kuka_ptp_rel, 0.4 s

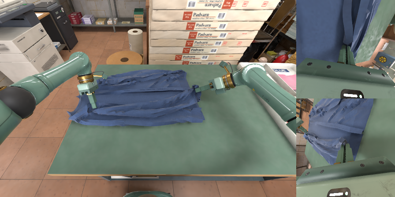R joints 52 47 -43 76 122 -77 1, 585 -258 896, 26 69 -67, 54 -68 -49, 3. L joints 77 27 -75 45 142 -136 -15, 516 267 856, -51 -15 -84, -85 -6 53, 2. Torso joints 311. Base. Head 0 50. Camera 153 0 1343, 64 0 -77, 0 -100 0

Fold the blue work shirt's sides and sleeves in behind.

R: PTP_REL {A1 3.43, A2 -6.17, A3 -2.31, A4 -9.27, A5 -6.74, A6 5.26, A7 7.90}
R: GRIP(2.3)
L: GRIP(1.4)
